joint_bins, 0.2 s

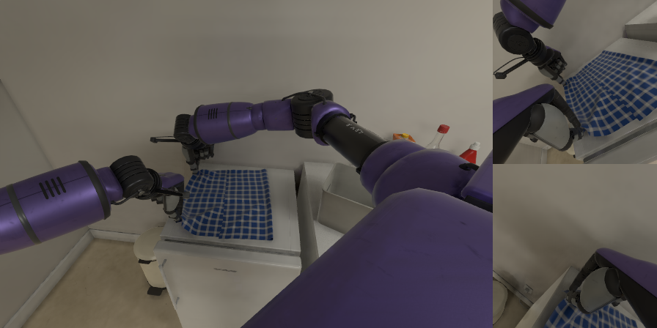R joints 89 33 -104 71 54 -70 91, 993 -422 64, 1 1 -100, 76 -65 0, 0, tips 28 70 216, 29 95 218, 12 79 109, -18 75 98, -38 73 89. L joints 83 3 -94 84 -127 59 -129, 747 -215 80, 1 1 -100, -77 64 0, 0, tips 28 -70 215, 29 -95 217, 12 -79 110, -17 -75 98, -38 -73 89. Torso joints 526. Head -38 34. Camera 113 -55 731, 65 -51 -57, -61 -79 1

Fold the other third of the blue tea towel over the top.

131 136 130 137 128 130 127 0 128 128 128 128 128 128 128 128 128 128 128 128 128 128 128 132 123 128 129 127 135 132 0 128 128 128 128 128 128 128 128 128 128 128 128 128 128 128 128 128 128
